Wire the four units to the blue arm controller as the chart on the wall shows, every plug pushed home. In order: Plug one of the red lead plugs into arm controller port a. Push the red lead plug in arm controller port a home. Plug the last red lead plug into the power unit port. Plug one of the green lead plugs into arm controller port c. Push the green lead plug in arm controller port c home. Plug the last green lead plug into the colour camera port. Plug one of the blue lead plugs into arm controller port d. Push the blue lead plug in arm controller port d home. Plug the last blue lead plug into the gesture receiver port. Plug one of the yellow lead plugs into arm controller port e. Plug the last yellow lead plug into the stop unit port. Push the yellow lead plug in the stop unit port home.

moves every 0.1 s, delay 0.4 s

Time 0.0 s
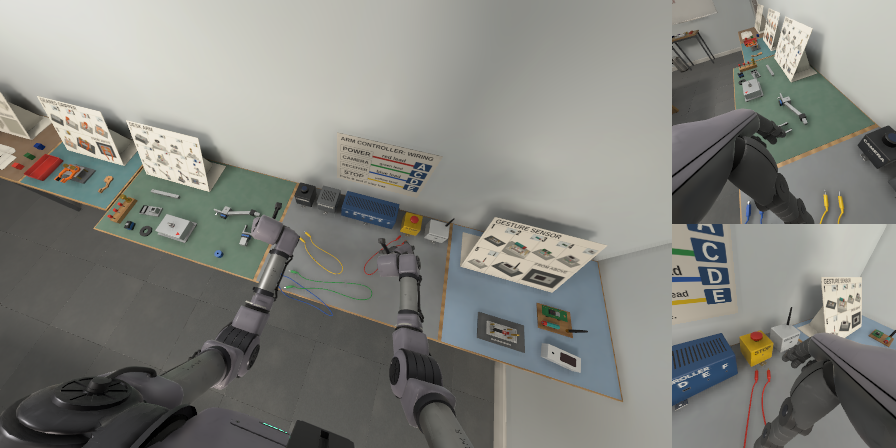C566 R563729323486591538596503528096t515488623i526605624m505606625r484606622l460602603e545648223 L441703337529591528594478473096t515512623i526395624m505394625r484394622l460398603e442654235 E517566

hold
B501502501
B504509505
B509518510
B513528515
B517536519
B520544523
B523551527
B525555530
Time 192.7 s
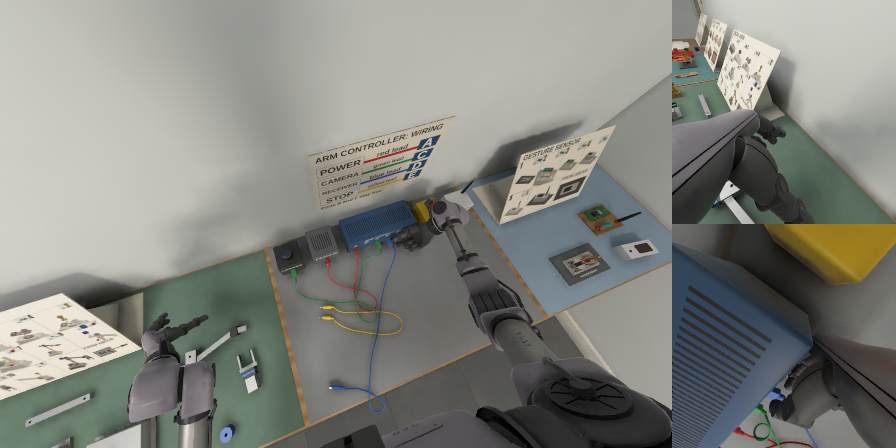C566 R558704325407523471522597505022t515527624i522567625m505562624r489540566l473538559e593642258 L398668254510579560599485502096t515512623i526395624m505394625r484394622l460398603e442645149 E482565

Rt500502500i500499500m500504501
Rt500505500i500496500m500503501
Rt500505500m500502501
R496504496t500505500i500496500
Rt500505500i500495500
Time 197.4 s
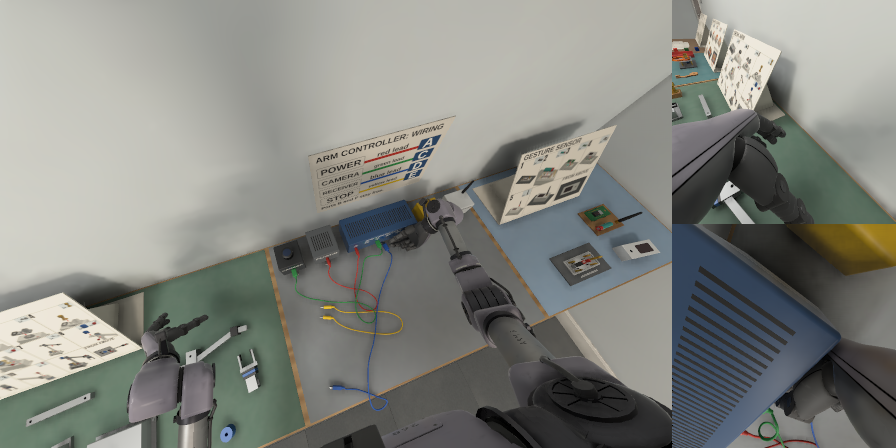C566 R556705325408523470523597503013t514534623i522563625m505560624r489541563l473538556e591642259 L398668254510579560599485502096t515512623i526395624m505394625r484394622l460398603e442644149 E482565

R501485484519511479500m500497500
R497484481522512477500
R496485481523512476500m500498500
R496485481523513476500
R496486482522513477500
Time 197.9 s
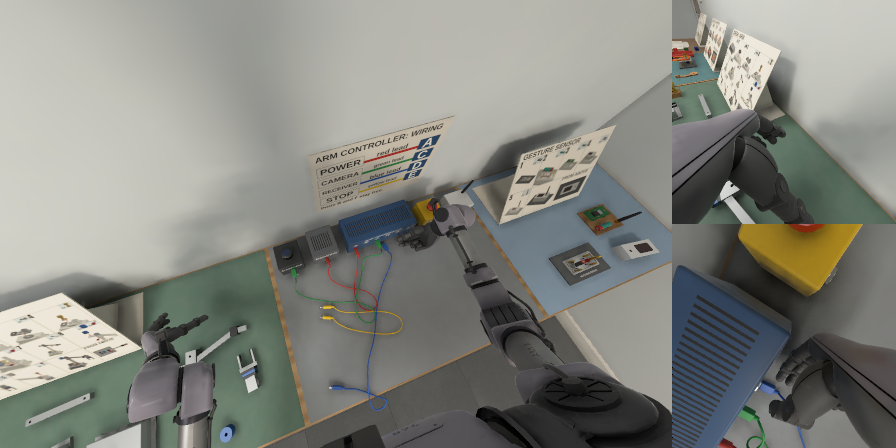C566 R564701324411543482541590513027t515527624i522567626m505570626r489540566l473538560e602643247 L398668254510579560599485502096t515512623i526395624m505394625r484394622l460398603e442644148 E482565

R497489486517510482500
R498493491512506488500
R499497496506503493500
hold
R500500500501501500500
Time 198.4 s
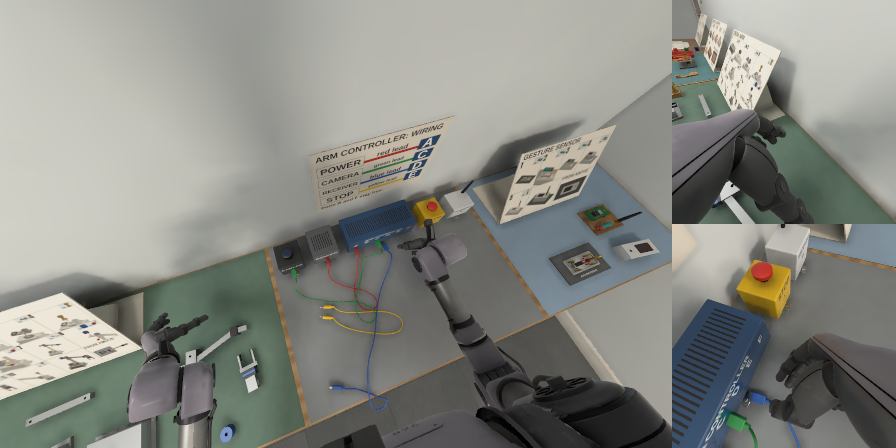C566 R564694316438575523578555530024t515527624i522567626m505566625r489540566l473538560e590651216 L398668254510579560599485502096t515512623i526395624m505394625r484394622l460398603e442644149 E482565

hold
R500500500
R500500501t500498500i500501500m500502500
R504501504500499497500t500495500i500505500m500505500
R511503508501499494500t500493500i501507500m500507500
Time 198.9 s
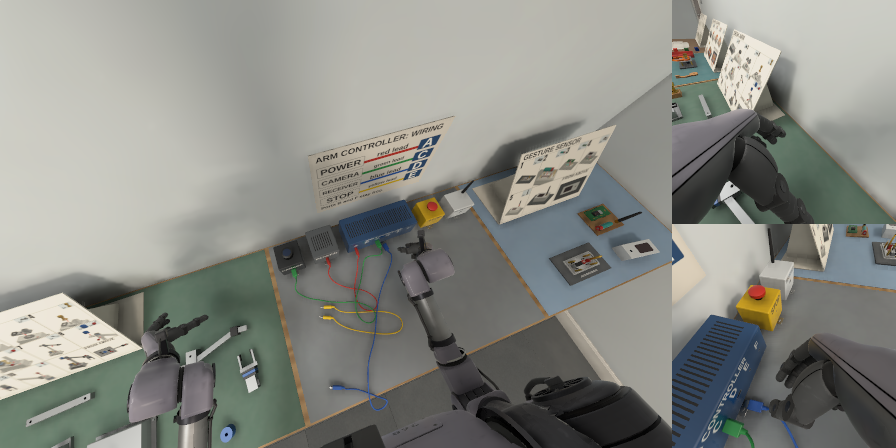C566 R563693314449579534585542531024t515527624i522567626m505566625r489540566l473538560e580653208 L398668254510579560599485502096t515512623i526395624m505394625r484394622l460398603e442645149 E482565

R521507515502498489500
R529510521503497484500i500503500
R533510525503496481500
R532510524503497482500
R524508518503498486500
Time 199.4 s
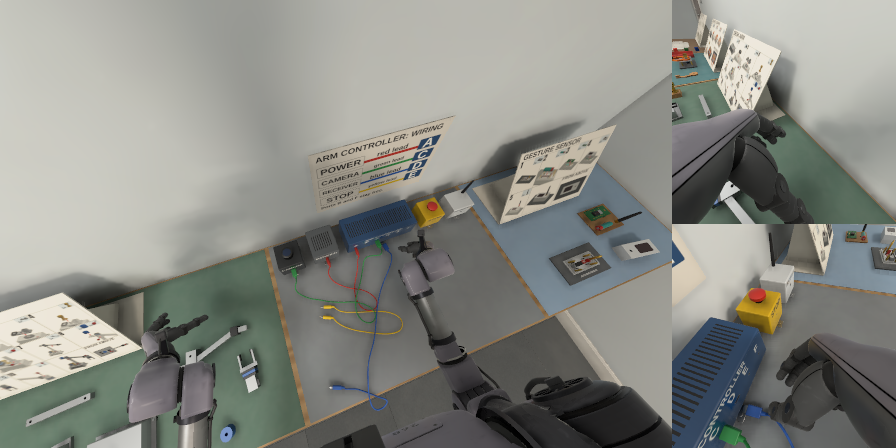C566 R566693315451580535587539532032t515523624i523571626m505571625r489540566l473538560e580653210 L398668254510579560599485502096t515512623i526395624m505394625r484394622l460398603e442644149 E482565

R515505511502499491500
R507503505501499495500
hold
hold
hold
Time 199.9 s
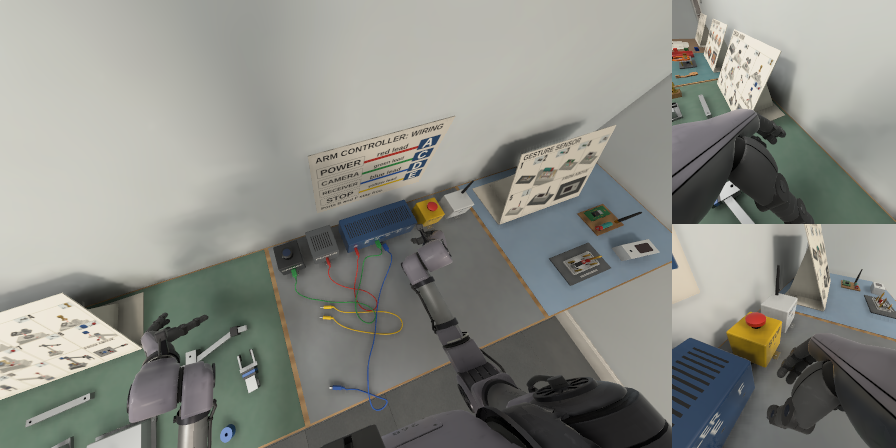C566 R581699327473589537592512538038t515520624i523574626m505574626r489540566l473538560e585653218 L398668254510579560599485502096t515512623i526395624m505394625r484394622l460398603e442644149 E482565

B498504500
B494515500
B488530500
B484542501
B482547501
B483543500
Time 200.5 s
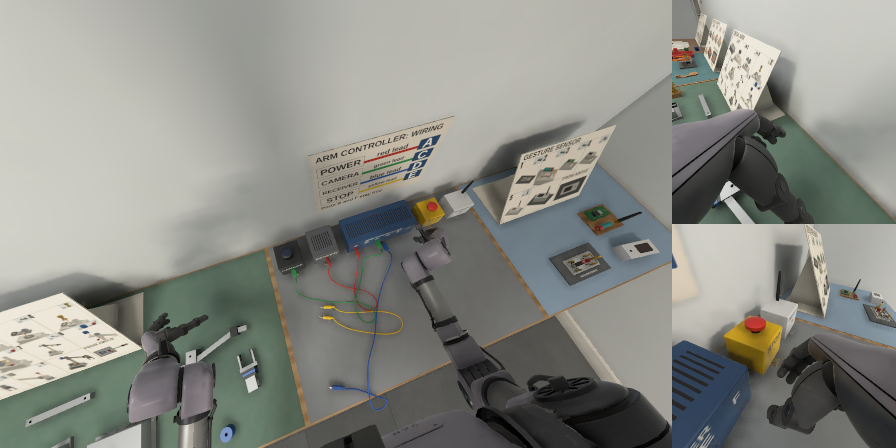C566 R584699328477590537592507539038t515520624i523574626m505574626r489540566l473538560e584653218 L398668254510579560599485502096t515512623i526395624m505394625r484394622l460398603e441645148 E482565

B487534500
B493517500
hold
hold
hold
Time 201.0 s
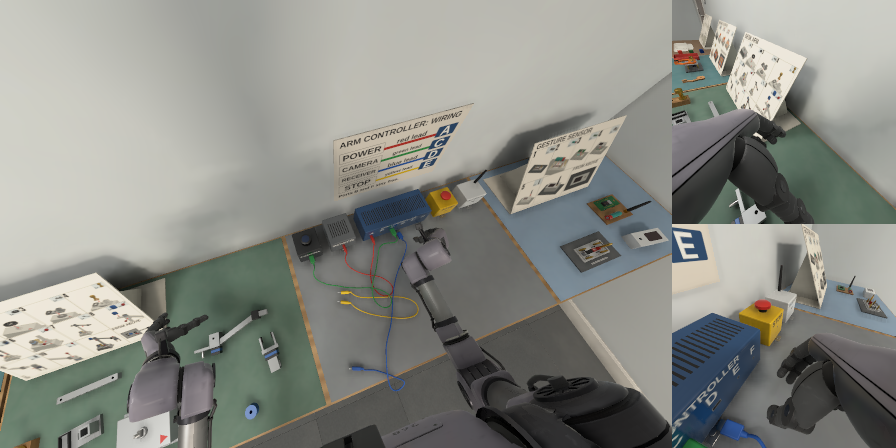C566 R583700328477590537592508539038t515520624i523574626m505574626r489540566l473538560e584653218 L398667254510579560599485502096t515512623i526395624m505394625r484394622l460398603e441644148 E482565

hold
hold
hold
R497504504497499497500
R493509508493499494500
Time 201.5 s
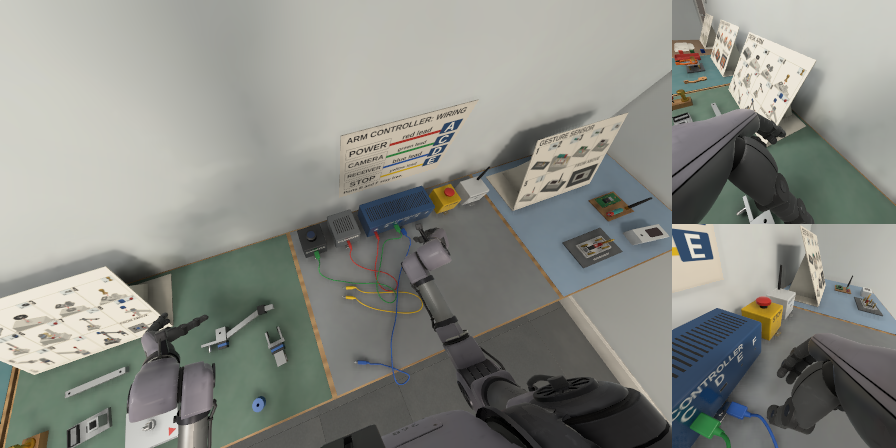C566 R584699328477590537592507539038t515520624i523574626m505574626r489540566l473538560e585653219 L398668254510579560599485502096t515512623i526395624m505394625r484394622l460398603e442645149 E482565

R487515514488499491500
R484519517485498488500
R486519515488498490500
R491516510493499494500
R496513506
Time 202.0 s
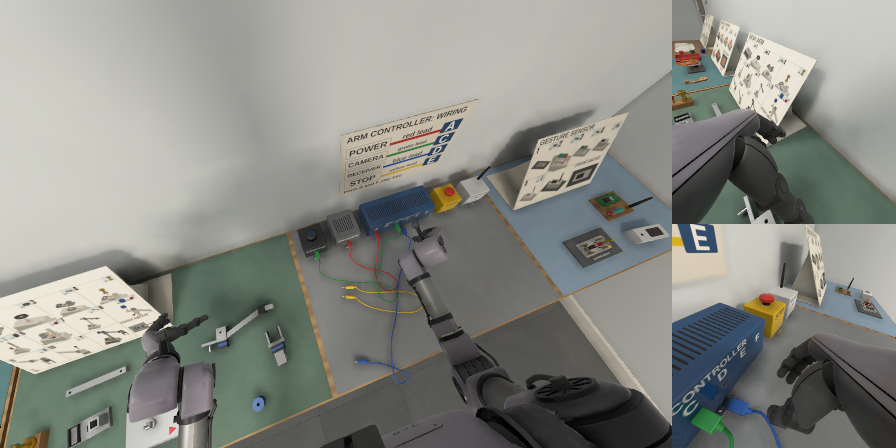C566 R582701329480592533592505539038t515520624i523574626m505574626r489540566l473538560e581654222 L398668254510579560599485502096t515512623i526395624m505394625r484394622l460398603e442644149 E482565

R498510505
R499506503
hold
R499502499
hold
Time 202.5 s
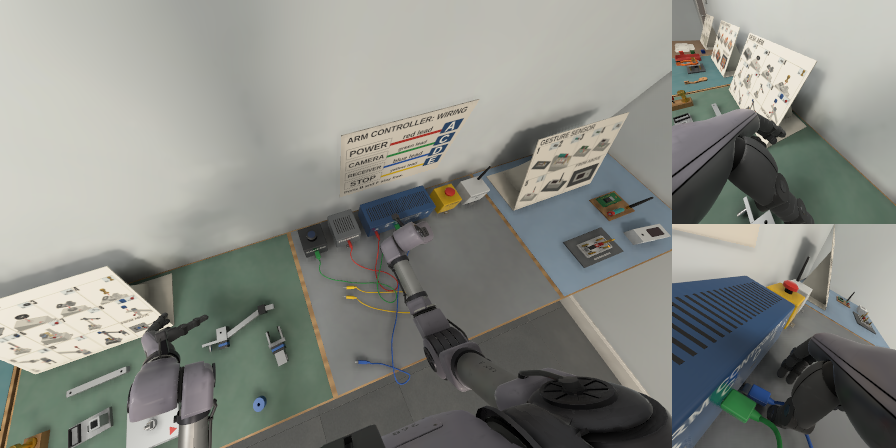C566 R577711335493598516591500541038t515520624i523574626m505574626r489540566l473538560e568654236 L398668254510579560599485503096t515512623i526395624m505394625r484394622l460398603e442645149 E482565

Rt500502500i500497500m500500501
Rt500506500i499494500m500496501
hold
Rt500505500i499494500m500496500
Rt500504500i499494500m500495500
Rt500504500i499494500m500495500
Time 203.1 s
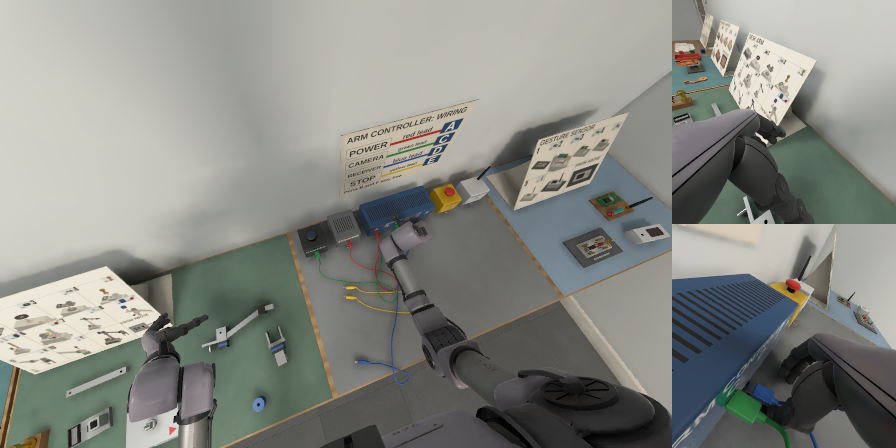C566 R577712336494598516591499541036t515521624i523572626m505573625r489540566l473538560e568654237 L398668254510579560599485502096t515512623i526395624m505394625r484394622l460398603e442644149 E482565

Rt500504500i499494499m500495500
Rt500504500i499493499m500495500
Rt500504500m500495500
Rt500504500i500496500m500496500
Rt500505500i500496500m500496500
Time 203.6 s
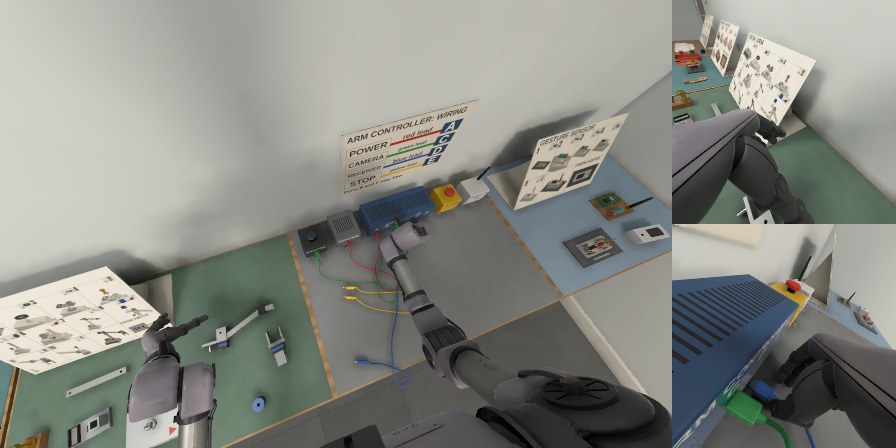C566 R577711336494598516591499541022t515528624i522563626m505568625r489540566l473538560e568654237 L398668254510579560599485502096t515512623i526395624m505394625r484394622l460398603e442644149 E482565

Rt500502500i500496500m500496500
Rt501500500i500501500m500496500
Rm500496501
Rm500496501
Rm500496501
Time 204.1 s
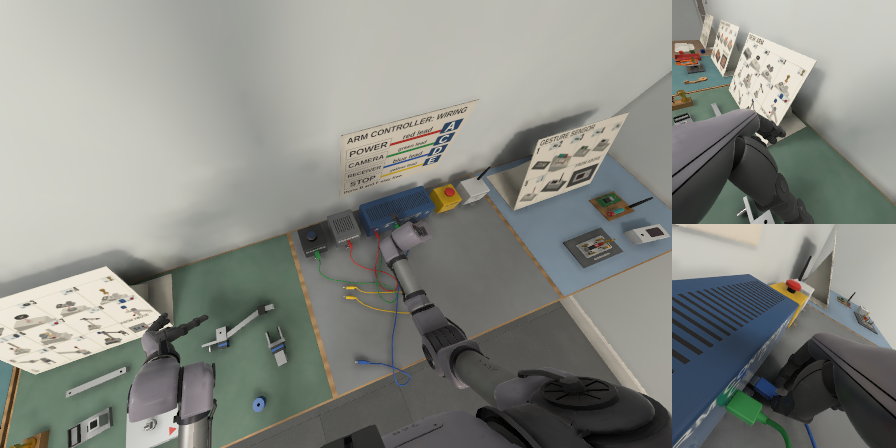C566 R577711336493598516591499541011t514533625i521556625m505562625r489540566l473538560e568654237 L398668254510579560599485502096t515512623i526395624m505394625r484394622l460398603e442644149 E482565

Rm500495500
Rm500494500
Rm500494500
Rt500505499i500498500m500499500l500500499
Rt500509498i500496499m500499499r500501498l500500498
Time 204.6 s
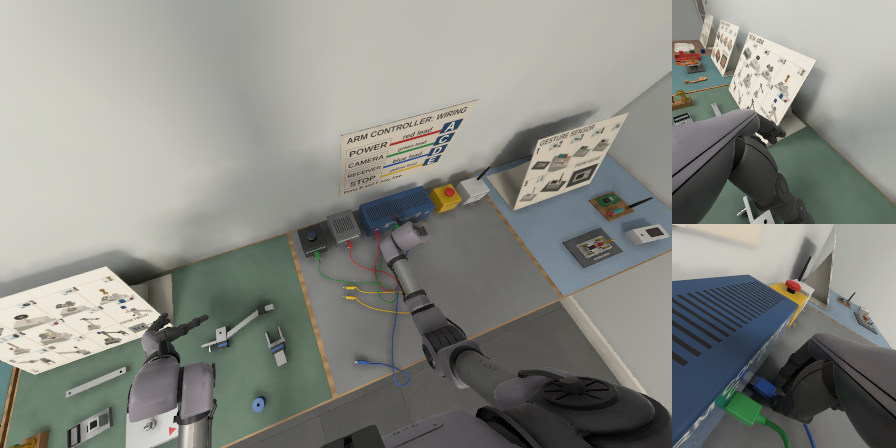C566 R577711336494598516591499541010t515532625i521558625m505557626r489540566l473538560e568654237 L398668254510579560599485502096t515512623i526395624m505394625r484394622l460398603e442645149 E482565

Rt500511497i500495498m500499498r500500497l500500497
R500502498
R502500494t501510497i499494498m500497499r500500497l500500498
R505499489t502510497m500497499r500500497l500500498
R507499484t501509497l500500498
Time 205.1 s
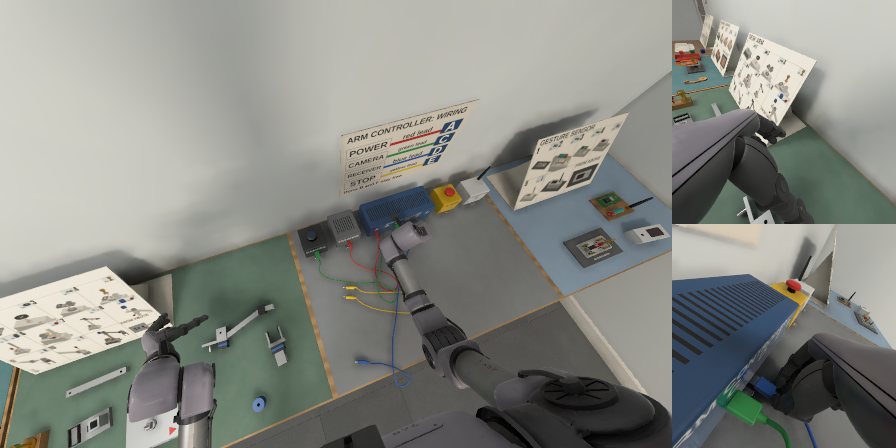C566 R577712336493598516591499541004t515535624i521557626m505552625r489540565l473538559e568654237 L398668254510579560599485502096t515512623i526395624m505394625r484394622l460398603e442645149 E482565

R507499482t501505499i500496499m500499500r500500497l500500498
R506500482t501504499r500501498l500500498
R505500485t501505499m500499499r500501498l500501498
R504500491t501504499m500499499r500501499
hold
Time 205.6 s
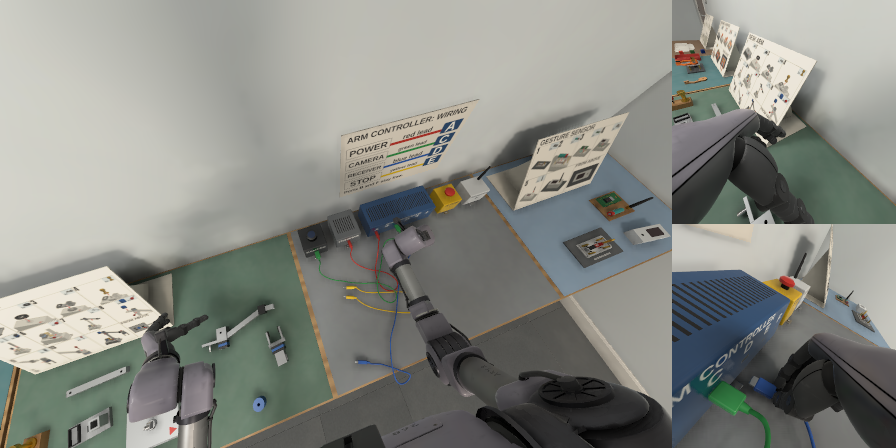C566 R579711331493598516591500541001t514538624i521556625m505551624r489540561l473538555e570655233 L398668254510579560599485502096t515512623i526395624m505394625r484394622l460398603e442644149 E482565

R500501500
Rr500500501
Rl500500501
Rt501500500i500500499m500503500r500500502l500500502
Rt500493500i501507500m500511501r500499505l500499504
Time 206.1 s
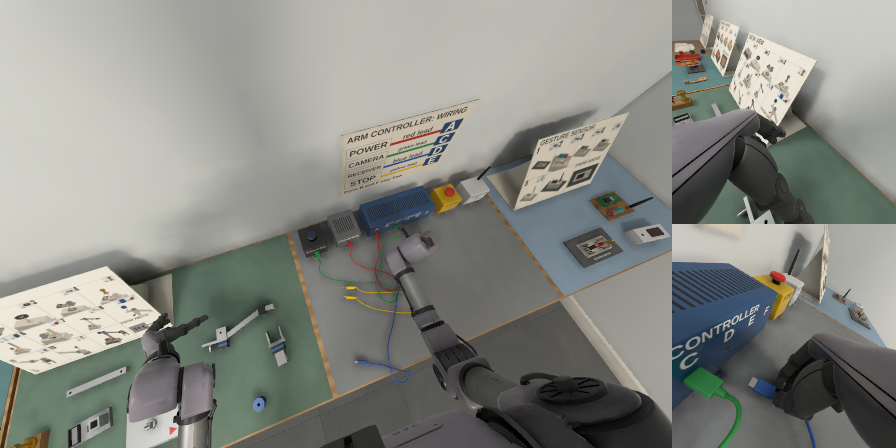C566 R581711326493598516591500541002t515537624i521556625m505552625r488541558l473539553e573655227 L398668254510579560599485502096t515512623i526395624m505394625r484394622l460398603e442644149 E482565

Rt500488500i501511500m500515500r500499506l500499505
Rt500488501i501511501m500513501r500499505l500499504
Rr500500503
Ri500502500m500503500l500500501
hold
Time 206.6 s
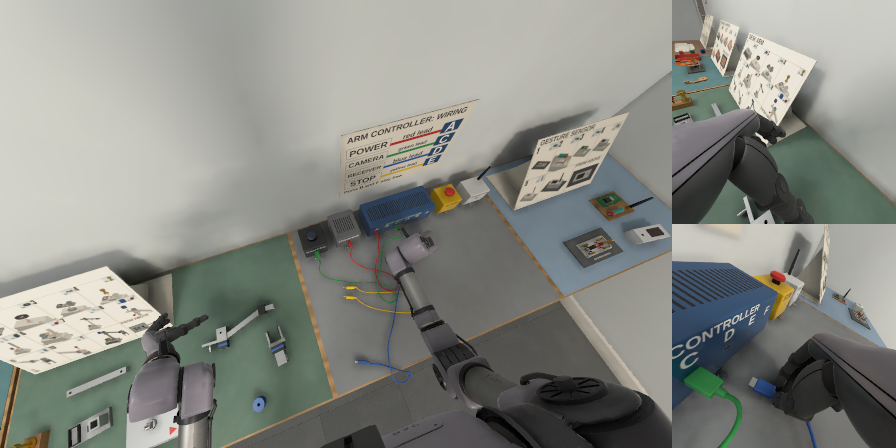C566 R581711326493598516591500541009t515535624i522560625m505558625r489541562l473538556e572655227 L398668254510579560599485502096t515512623i526395624m505394625r484394622l460398603e442644149 E482565

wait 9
R498500503500499500500
R497500507499498501500
R495500510499498502500
R495500511499498502500
R496503507
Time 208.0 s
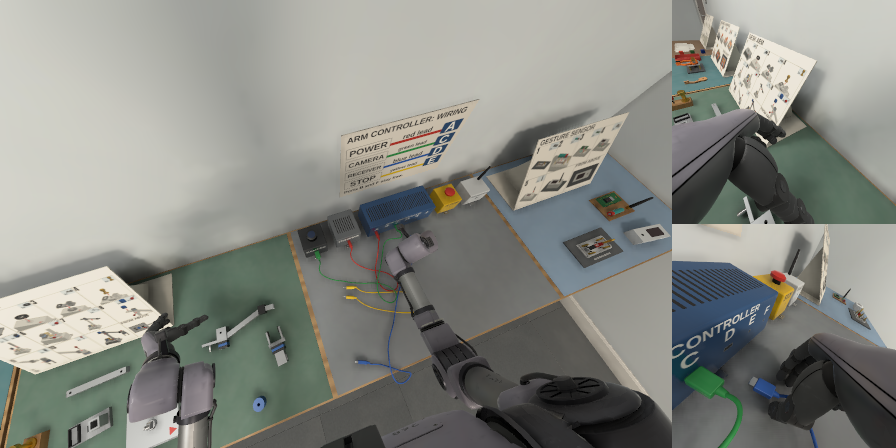C566 R580711326493598516591500541029t515525625i522568625m505568625r489540566l473538559e572655227 L398668254510579560599485502096t515512623i526395624m505394625r484394622l460398603e442644149 E482565

R498505503499499501500
Rm500501501
Rm500502502
hold
Rm500503503
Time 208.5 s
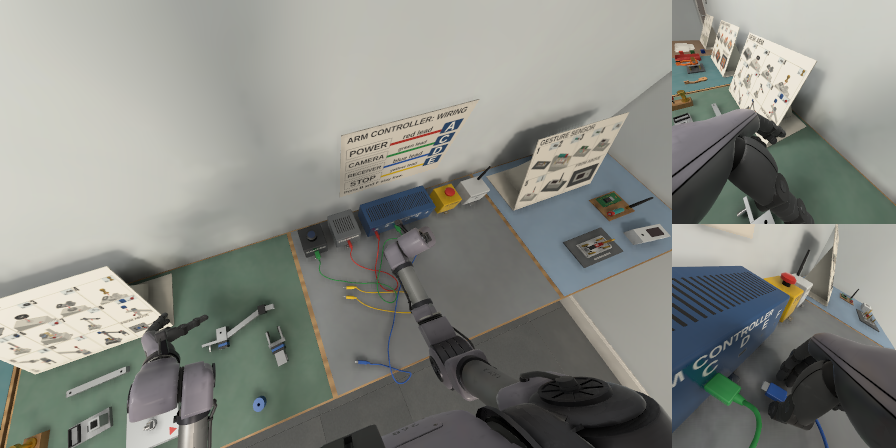C566 R578712330490598515590502544028t515525625i522568625m505567624r489540566l473538559e571655231 L398668254510579560599485502096t515512623i526395624m505394625r484394622l460398603e442645149 E482565

Rt500504500i500498500m500502502
Rt500507500i500495500m500498502
Rm500497501
Rt500506500i500495500
Rt500506500i500495500m500497501
Rt500506500i499495500m500497501
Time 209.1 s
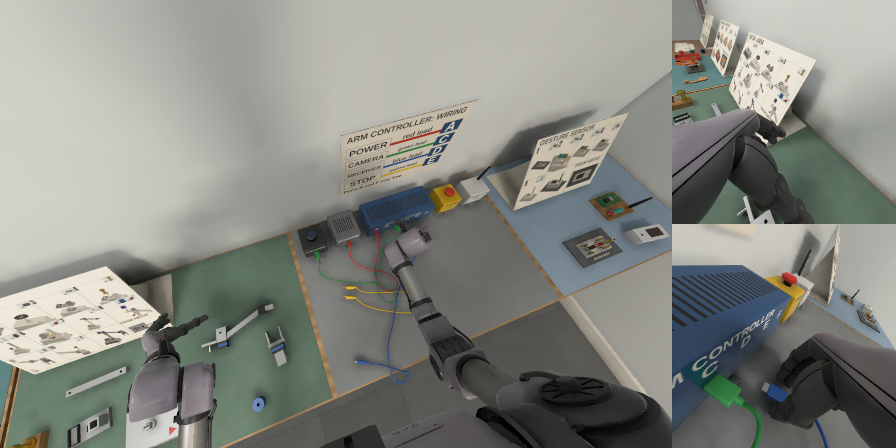C566 R579712331490599514590502544026t515526625i522567625m505566624r489540566l473538559e571655232 L398668254510579560599485502096t515512623i526395624m505394625r484394622l460398603e442644149 E482565

Rt500501499i500500499m500497501
Ri500500499m500496501
Rt501500499m500496501
Rt501502500m500501501
Rt501509498i500497499m500499499r500500499
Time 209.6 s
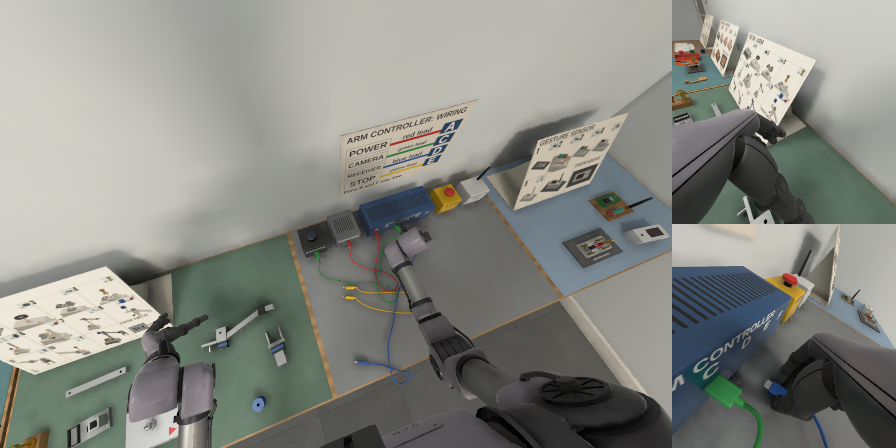C566 R579711331490599514590502544015t514533625i522562626m505563625r489540566l473538559e571655232 L398668254510579560599485502096t515512623i526395624m505394625r484394622l460398603e442645149 E482565

Rt501516495i499494498m500497498r500500497l500500497
Rt501519493i499491497m500493497
R499499498500500500500t502517494r500500497
R500493498t502515495r500500497l500500498
R499484502500502499500t502512496i499492498l500500498
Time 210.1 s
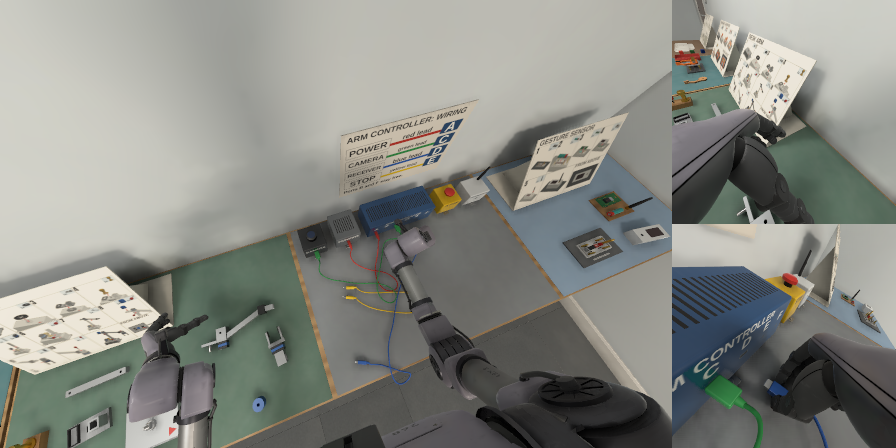C566 R578712331490599514590502544014t515533625i522563625m505562624r489540566l473538559e571655232 L398668254510579560599485502096t515512623i526395624m505394625r484394622l460398603e442645149 E482565

R498478507500505499500t502510497i499493498m500494498r500500497l500500498
R494482510501507498500t502511497r500500497l500501498
R493489510501508498500t502511497l500501498
R495496506501506499500m500495498r500501497l500501498
Rl500501498
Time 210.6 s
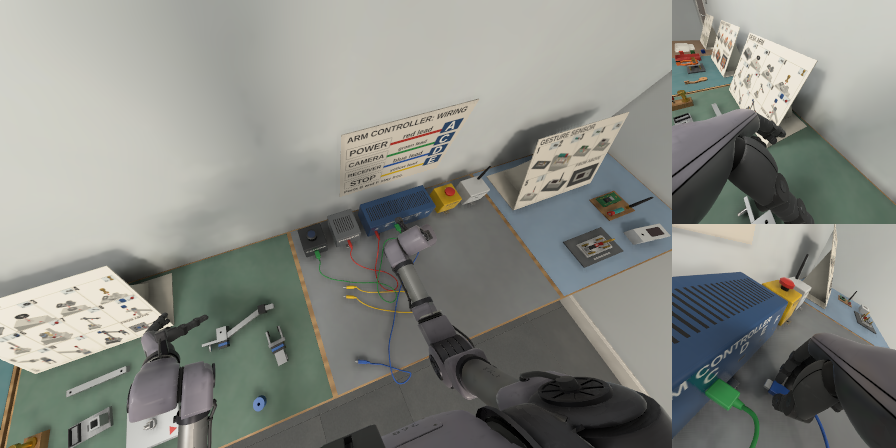C566 R578707331491599514590502543012t514535624i522563625m505562624r489540561l473538555e571655232 L398668254510579560599485502096t515512623i526395624m505394625r484394622l460398603e442644149 E482565

hold
Rr500501499l500501499
hold
hold
hold
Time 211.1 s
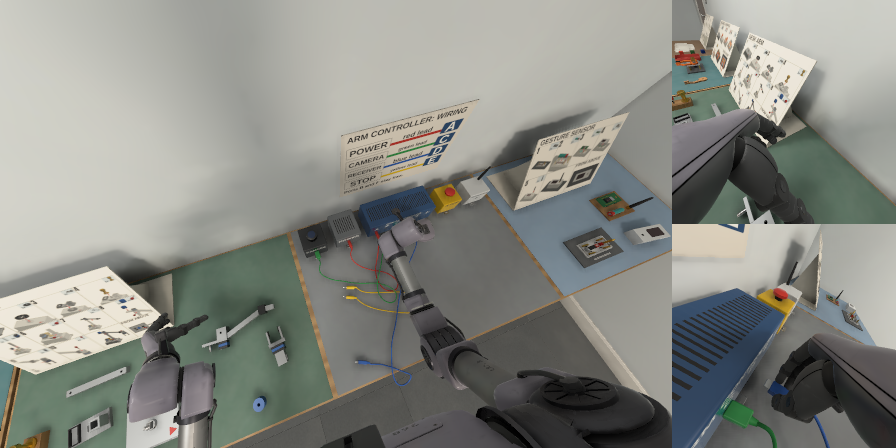C566 R576703335495598517594499534013t515534624i522562625m505561624r488541557l472539552e567654237 L398668254510579560599485502096t515512623i526395624m505394625r484394622l460398603e442645149 E482565

R501500501
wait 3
R496500505500496499500t501512496r500501500
R493500511500493498500t501513496m500494498
R492499513501495498500
R494499512
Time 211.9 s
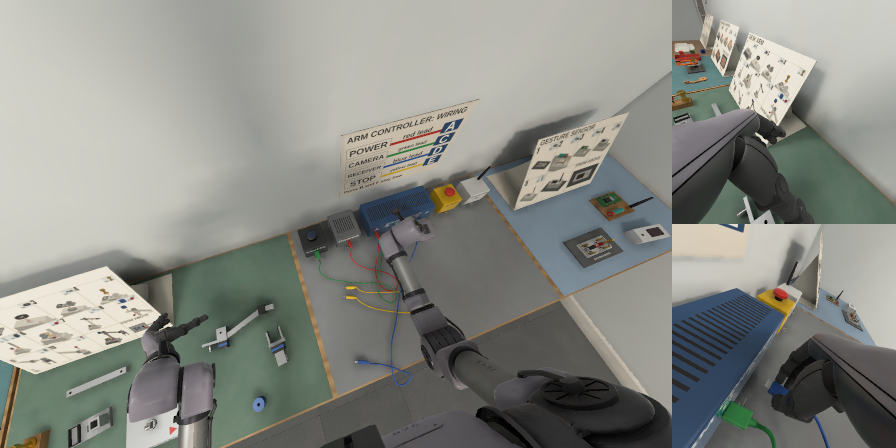C566 R576703335495598517594499534013t515534624i522562625m505561624r488542556l472540551e567654237 L398668254510579560599485502096t515512623i526395624m505394625r484394622l460398603e442644149 E482565

R496500509500499500500
R497500507
R497499506
R496498506t503514496i499493498m500493497
R496498506t504516495i499492498m500492497
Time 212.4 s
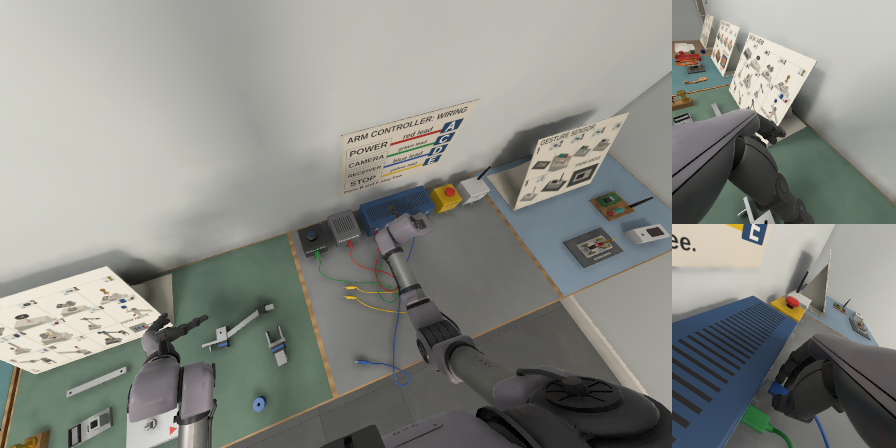C566 R574703340496598517592497540013t514534624i522562625m505561625r488543556l472540551e565654240 L398668254510579560599485502096t515512623i526395624m505394625r484394622l460398603e442645149 E482565

Rt505517494i499491497m500491496
Rt505519493m500490496
hold
hold
R499500500
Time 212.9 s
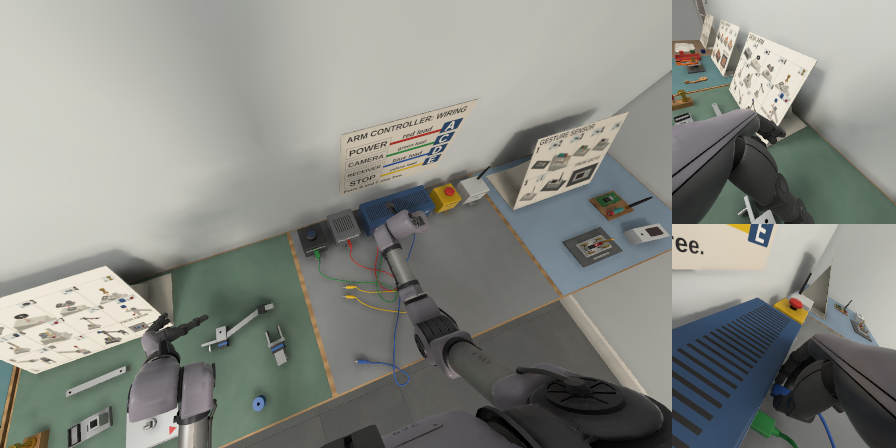C566 R573703342496599516591497541012t512535624i522561625m505562625r488543556l472540551e563653243 L398668254510579560599485502096t515512623i526395624m505394625r484394622l460398603e442644149 E482565

R501501496
R504502489
R507504482t504515495i499492498m500492496
R509508478501501502500t503512496i499493498m500493497
R509511479501502503500
R509513482501502503500m500494497
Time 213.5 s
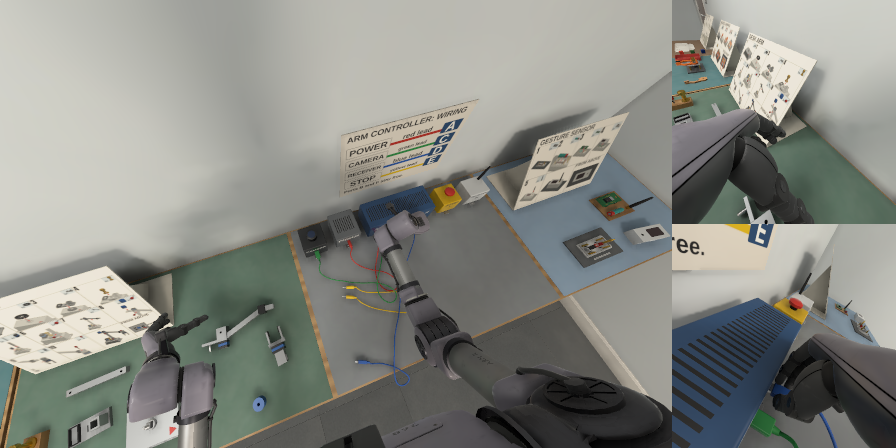C566 R573703341496599516591497541012t514535624i522562625m505561625r488543556l472540551e564653242 L398668254510579560599485502096t515512623i526395624m505394625r484394622l460398603e442645149 E482565

R508513485501502503500
R505513490500502503500
R502510496
R500506500
hold
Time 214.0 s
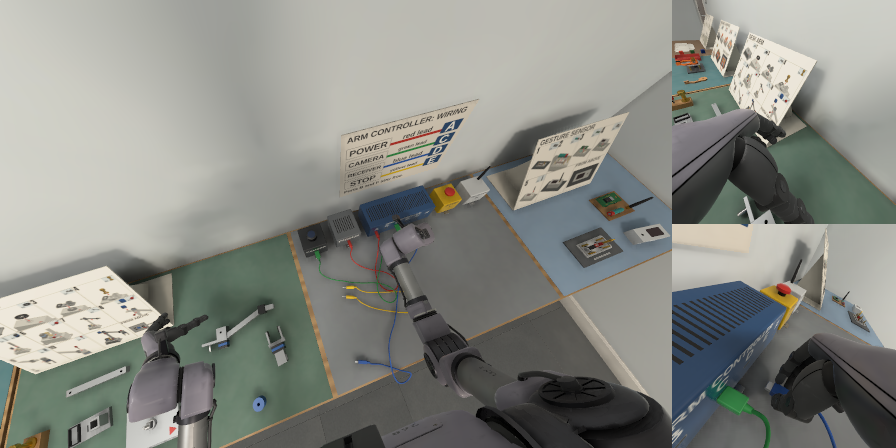C566 R577707331493598518592500539012t515534624i522562625m505561625r488543556l472540551e569655232 L398668254510579560599485502096t515512623i526395624m505394625r484394622l460398603e442644149 E482565

hold
Rt501510497i500495498m500496498
Rt500503499i500498499m500499499
Rt500499500i500501500m500501500
hold
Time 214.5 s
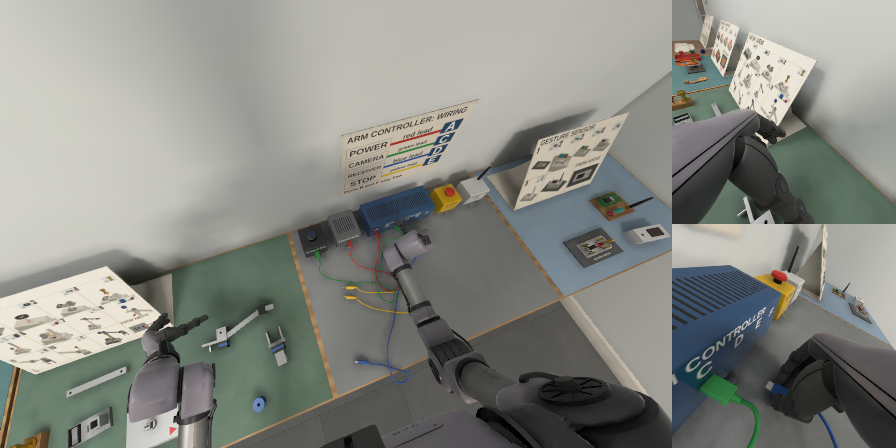C566 R578711329491598518593502537012t515534624i522562625m505561624r488543556l472540551e571655230 L398668254510579560599485502096t515512623i526395624m505394625r484394622l460398603e442644149 E482565

Rt500499500i500501500m500501500
Ri500501500m500501500
Rt500497500i500503500m500503500
Rt500496500i500504500m500505500
Rm500505500
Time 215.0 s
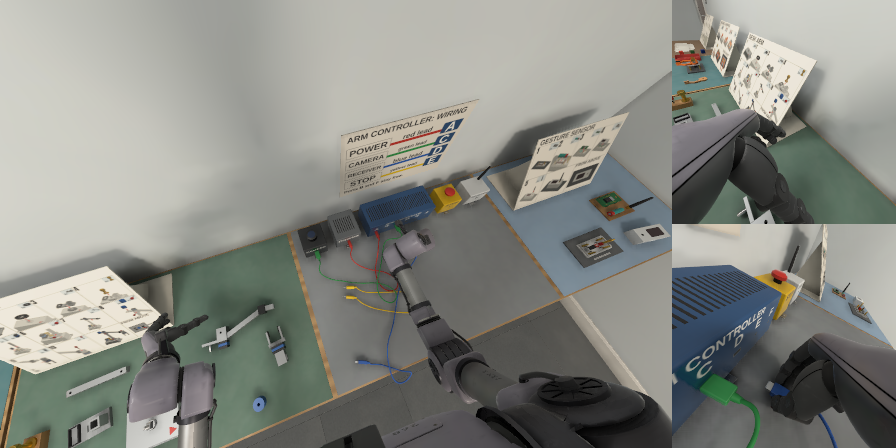C566 R578711329491598518593502537015t515532624i522563625m505562624r488543556l472540551e570655230 L398668254510579560599485502096t515512623i526395624m505394625r484394622l460398603e442645149 E482565

Ri500501500m500503500
Rm500501500
Ri500499500m500499500
hold
R500500500498501498500
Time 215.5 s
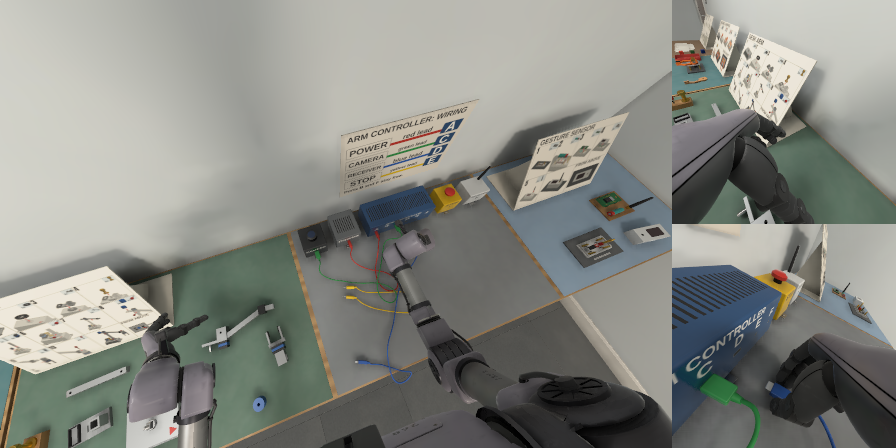C566 R578711329491598518593502537023t515529624i522567625m505566624r488543556l472540551e570655230 L398668254510579560599485502096t515512623i526395624m505394625r484394622l460398603e442645149 E482565

R500500500495502496500
R499500501492504495500r500499501l500499501
R499500501491505494500t500499500m500500501r500499505l500499504
R500502501493504495500r500497507l501498505
R500504500i500501500m500501501r500498507l500498505
R500504499r500499505l500499504
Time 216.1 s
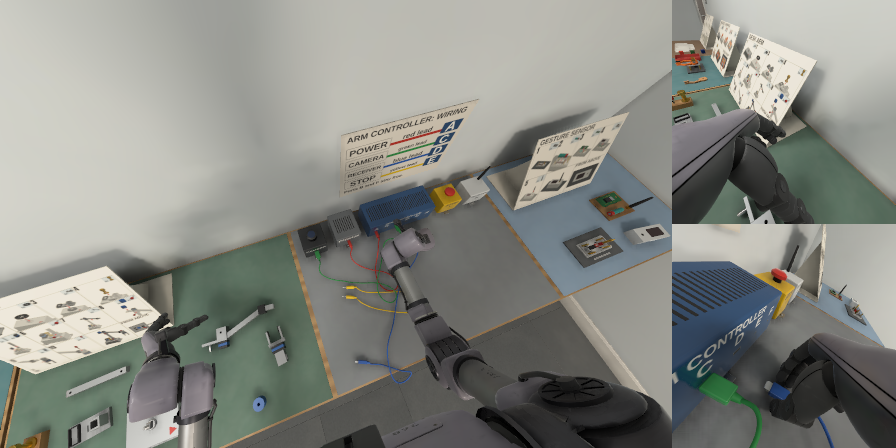C566 R578712329494599514594500535023t515528624i522566625m505566624r488543556l472540551e569655231 L398668254510579560599485502096t515512623i526395624m505394625r484394622l460398603e442644149 E482565

hold
Rt501500500r500500501
Rt501499500
R500504499499500499500
R500502499498500499500
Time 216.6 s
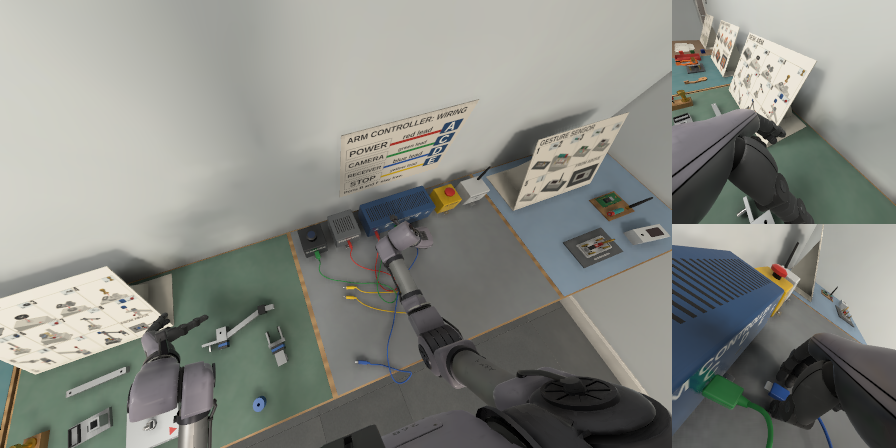C566 R578712329500600506595498531025t514527624i522567625m505567625r489540565l473537558e565654237 L398668254510579560599485502096t515512623i526395624m505394625r484394622l460398603e442645149 E482565

R500500498497499498500
R500502499t501503500i500499500m500498500r500500501l500500501
R500503499t500509498i500496499m500496498r500500498l500500499
R500504499t500500501i500500501m500501500r500500501l500500501
Rm500502501
R501503499499500499500t500497501i500502501
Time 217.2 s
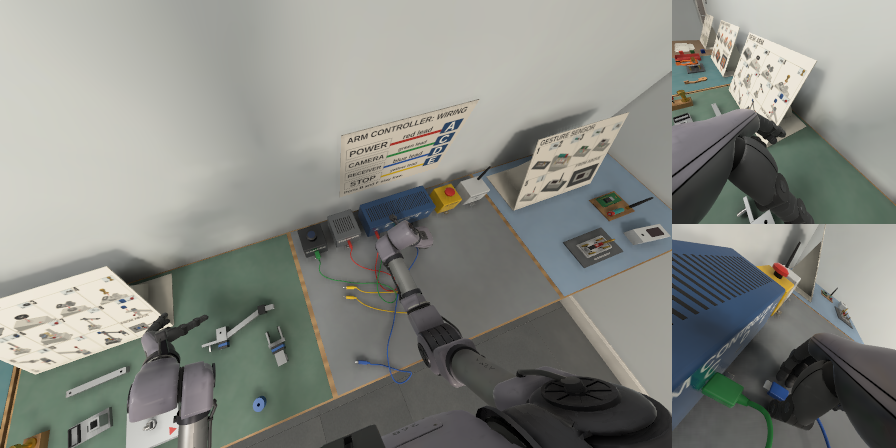C566 R579712328502600503595498532026t516527624i522567625m505567625r489540565l473538559e565654238 L398668254510579560599485502096t515512623i526395624m505394625r484394622l460398603e442645149 E482565

Rt500497501
hold
Rt500501500i500496499m500497499
Rt500505500i499494500m500494500
hold
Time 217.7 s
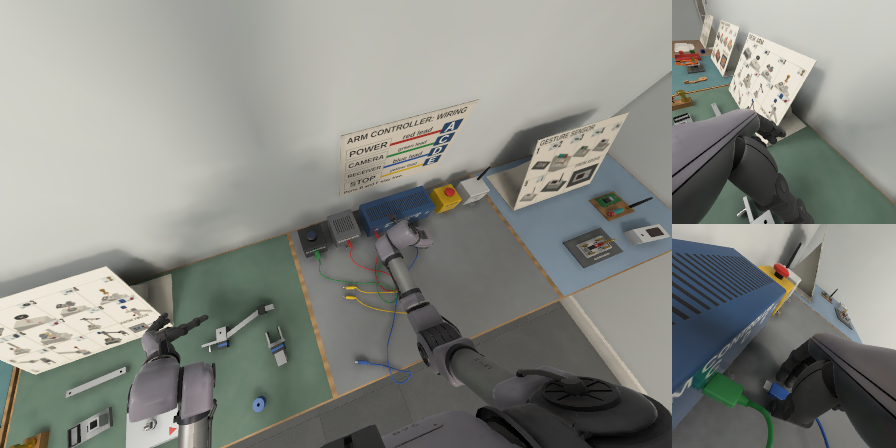C566 R579712329502600502595497532025t515528624i522567626m505567626r489540566l473538560e565654238 L398668254510579560599485502096t515512623i526395624m505394625r484394622l460398603e442644149 E482565

Ri500495500m500495500
Rt501506500i499494500m500494500
Ri499494500m500494500
Rt501503499i500498499m500499499
Rt501511497i500496498m500497498r500500499l500500499
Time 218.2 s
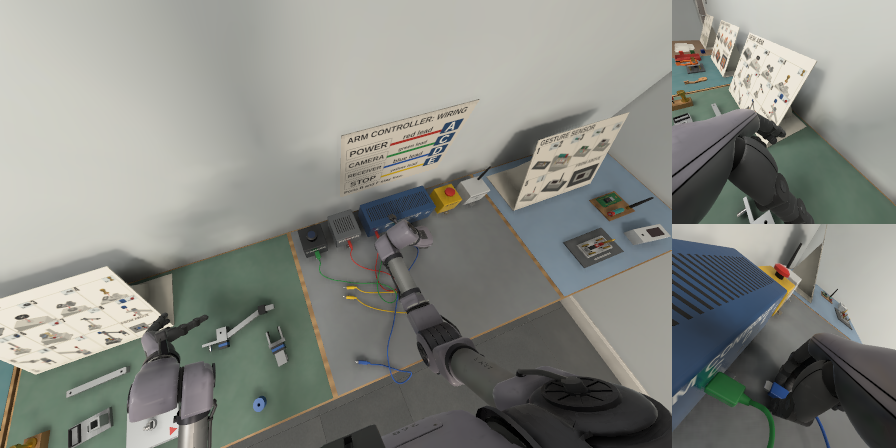C566 R578712329502600502595497532017t514530625i522562626m505562626r489540566l473538560e565654238 L398668254510579560599485502096t515512623i526395624m505394625r484394622l460398603e442645149 E482565

Rt502520493i499493497m500493496r500500497l500500497
Rt503527490i499489496m500490495
Rt503525491r500500497
R502501499i499488495m500490495r500500497l500500498
R502498500l500500498
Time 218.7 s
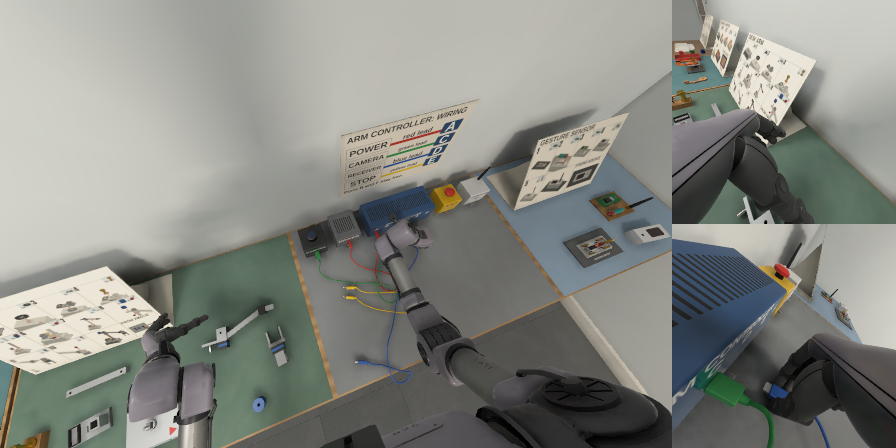C566 R578712329502600502595498532014t514530625i521558625m505559625r489540566l473538559e565654239 L398668254510579560599485502096t515512623i526395624m505394625r484394622l460398603e442645149 E482565

R501494500r500500497l500500498
R500490501r500500497l500500498
hold
Rr500501497l500501498
R500500500
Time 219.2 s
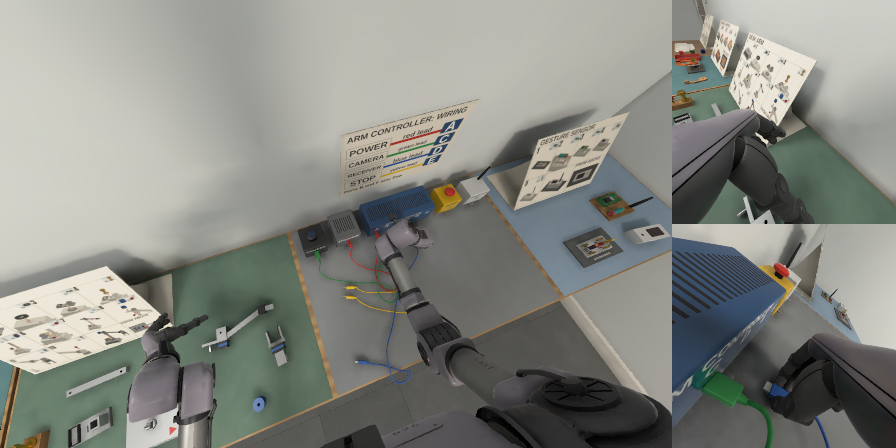C566 R579711328502600502595497532012t514532624i521558625m505558625r489540561l473538555e565654239 L398668254510579560599485502096t515512623i526395624m505394625r484394622l460398603e442644149 E482565

hold
Rr500501499l500501498
hold
R500498501501499500500
R499494504502499501500
